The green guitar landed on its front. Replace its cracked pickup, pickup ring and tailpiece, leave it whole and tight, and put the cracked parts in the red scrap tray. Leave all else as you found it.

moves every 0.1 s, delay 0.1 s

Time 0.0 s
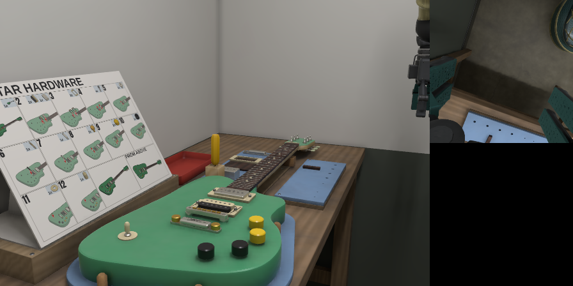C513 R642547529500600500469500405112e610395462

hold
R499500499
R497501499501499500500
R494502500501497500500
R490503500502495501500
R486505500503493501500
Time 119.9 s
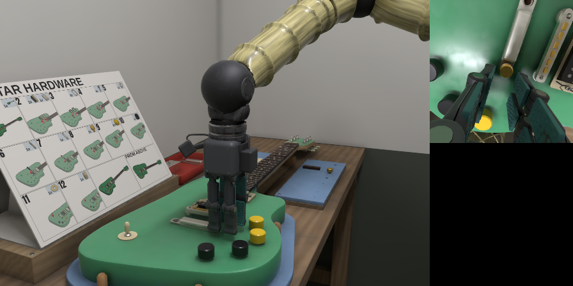C513 R508573419500600500542500591028e586470500

R518484528500509500500e531496520
R528493542500515500500e543500528
R534500549500520500500e551504531
R535502552500523500500e555506530
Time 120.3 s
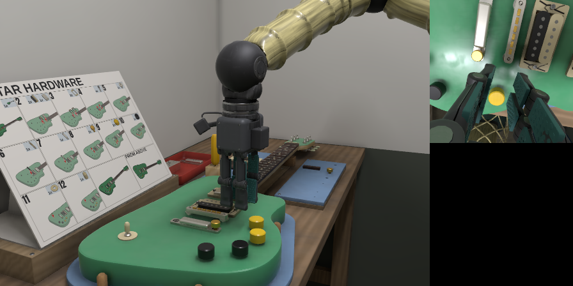C513 R517568433500600500557501582028e604470511

R534500554500526499500e557507527
R536500554501529499500e559509525
R538501552501530499500e560513523
R537500552501531500500e562517521
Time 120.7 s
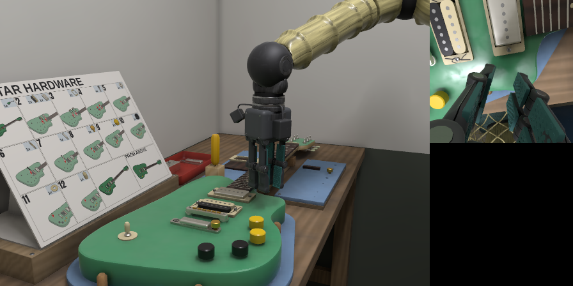C513 R532568457499600500585501553028e630474524

R536499553501532499500e561518517
R536499554500533499500e562523514
R536500553500533499500e561528511
R537500553501533499500e560533508
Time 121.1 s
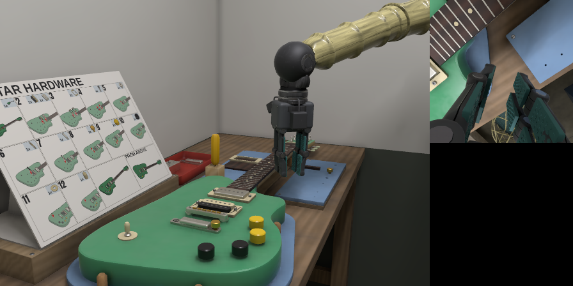C513 R548568480499600499600501507028e658485531

R537500553501532499500e559538505
R538501553501530499500
R538501553501528499500
R535501553501526499500
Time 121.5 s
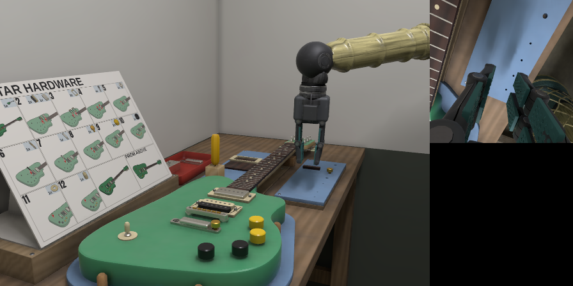C513 R564568504499600499592501461028e684504532

R532500551501523499500
R528505544501518498500
R522512534501514499500
R513522520501509499500
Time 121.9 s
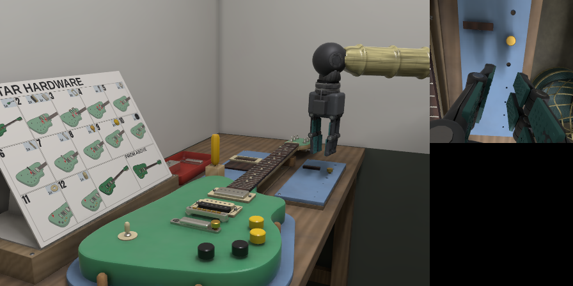C513 R577570524499600499576500435028e698521530

R505529508501505499500
R500525501
R499516498
R500507498
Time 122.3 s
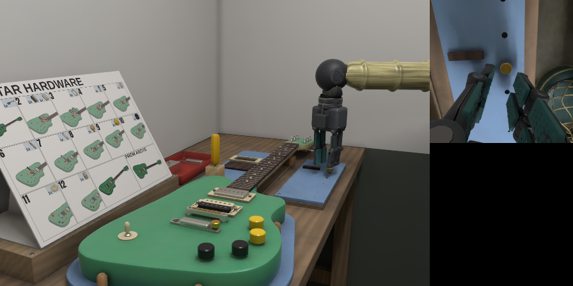C513 R579581529500600499571500430028e699522529

hold
hold
hold
hold
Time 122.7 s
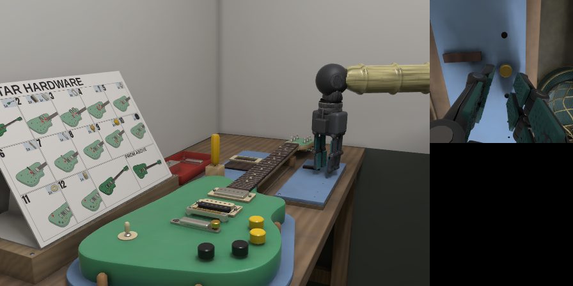C513 R579582528500600500571500430028e699523529

hold
R500503500500501500496
R500507500
R500507500
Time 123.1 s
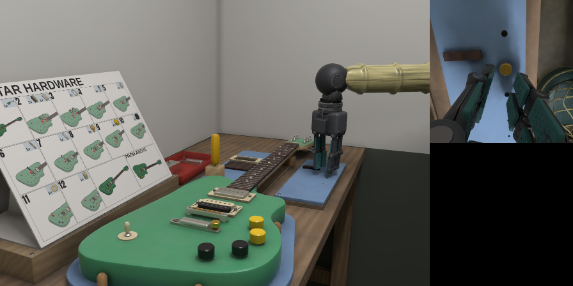C513 R579584528500600500571500429024e699523529

R500504499
R500501498
hold
R499500498
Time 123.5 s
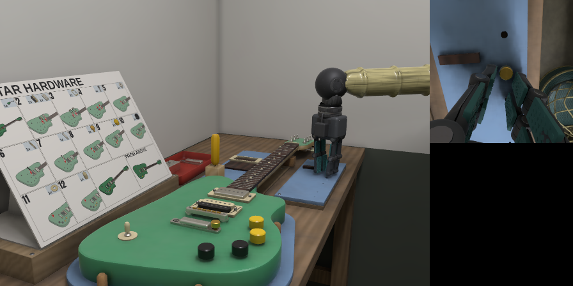C513 R579585528500600500571500429024e699523529

R499500498500500500489
hold
hold
hold
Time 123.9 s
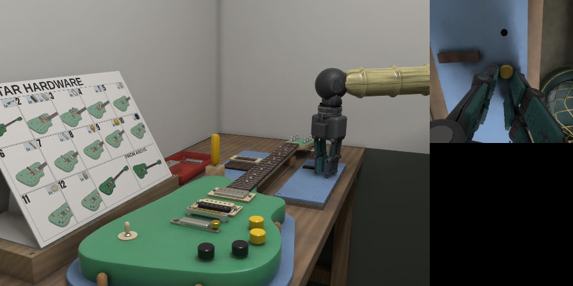C513 R579585528500600500571500429016e699523529

hold
R500499500501500500495
hold
hold
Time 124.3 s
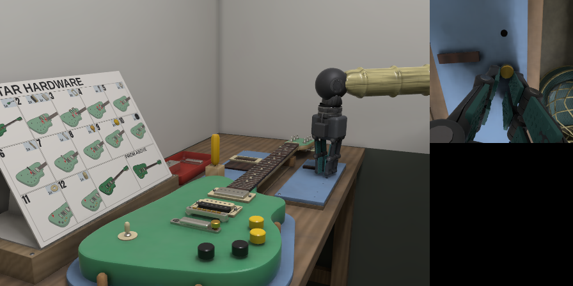C513 R579585528499600500571501429016e699523529

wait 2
R500496499
R500491499
R500480499
R500469499
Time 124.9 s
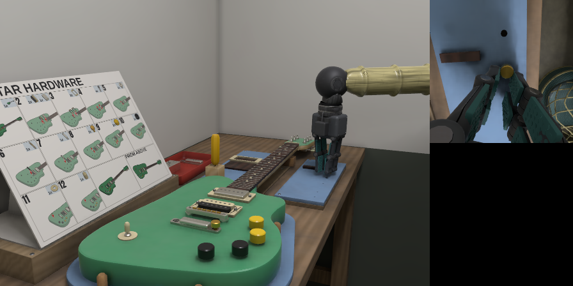C513 R579583528499600501571501429016e699523529

R498464497
R495466494500502499500
R484473485500505499500
R473482474500507500500
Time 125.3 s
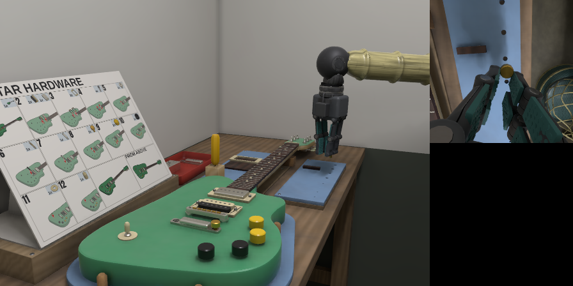C513 R577568526499600501569501428016e695518530

R463490465500510500500
R457495459499512500500
R455498457499514500500
R456500458500516501500e449460500
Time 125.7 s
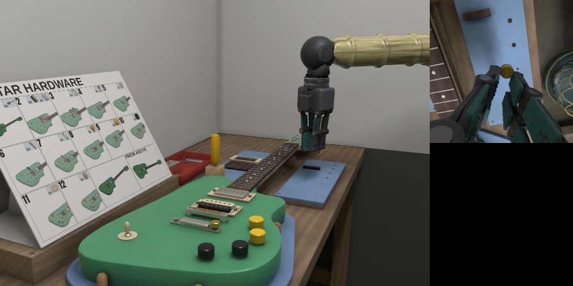C513 R561564511501600501557500418016e675495532

R456500458500517501500e447466497
R454501458499517501500
R453500460499518501500
R452499460499519502500e440471486
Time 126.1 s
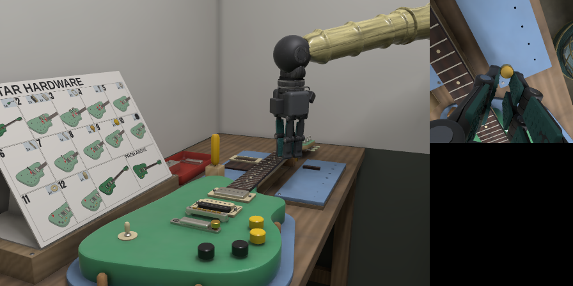C513 R542565492501600501534501406016e649478528

R453498457499519502500e440475483
R454498455500518501500e440478480
R455498456500518501500e443481478
R455498459499519501500e445484476
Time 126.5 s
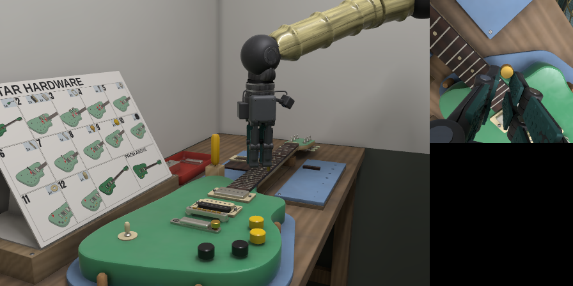C513 R522564473501600501507501400016e622468519

R455497460499518501500e447487474
R456498459500517501500e448489471
R456499458500516501500e449491469
R455499457500515501500e450494467
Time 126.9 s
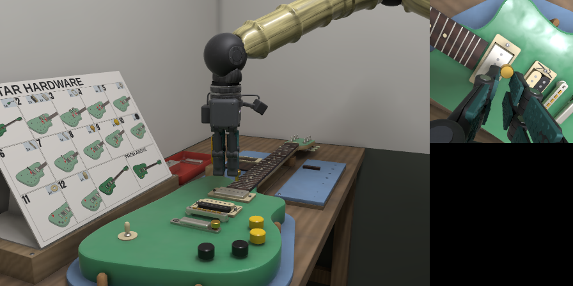C513 R503563455501600501480501402016e599463506

R456499458500513501500e453496466
R459499461500511501500e458498467
R465504468500509501500e465501472
R472510476499506501500e471506478
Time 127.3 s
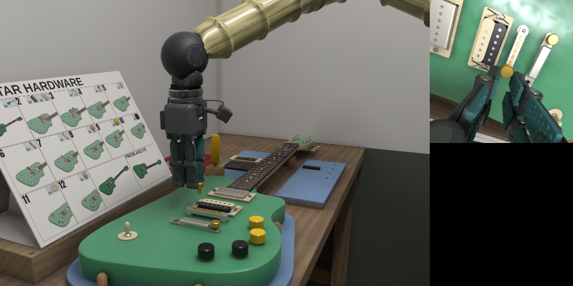C513 R485563437501600501462501407016e581462491

R482513486499503501500e482508488
R492512494e491507495
R498507498e497504499
Re500501501
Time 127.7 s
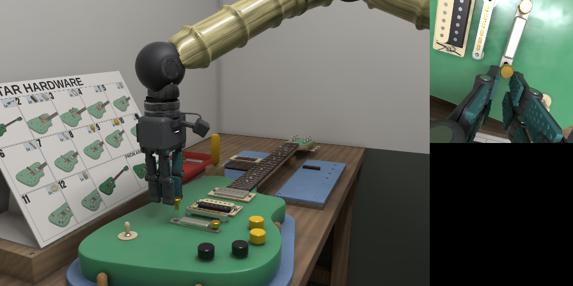C513 R479569431501600500458500409016e575465487

hold
hold
hold
R500502500
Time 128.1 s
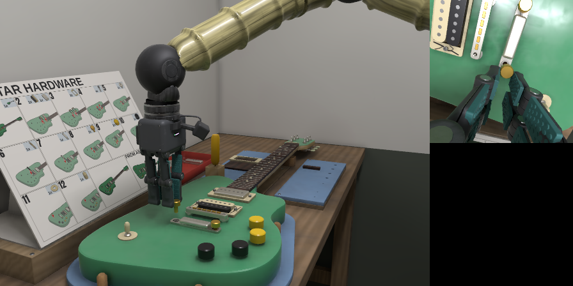C513 R479569431500600500458500409016e575465487

R500504500
R501506500
R500506500
R500505500
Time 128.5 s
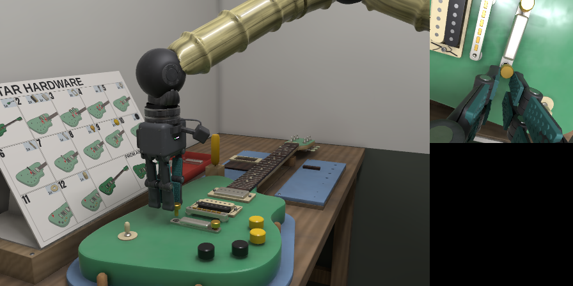C513 R479571431500600500458500409016e574465487

R500505500
R500506500
R499506501
R499506501
